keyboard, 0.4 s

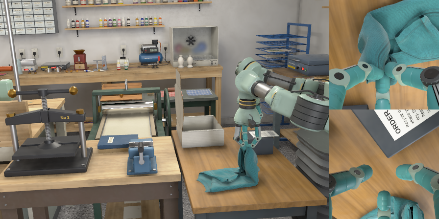R 335 480 1440, 0 100 0, 48 0 -88, 34, tips 0 -25 147, 22 13 146, -22 13 147. L 283 493 1224, 0 100 0, -88 0 -47, 0, tips 0 9 144, 5 -6 142, -5 -5 143. Base. Camera 622, -1 27 96, 100 3 0

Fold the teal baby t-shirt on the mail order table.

R> x1 L> d32 f12 w5 z21
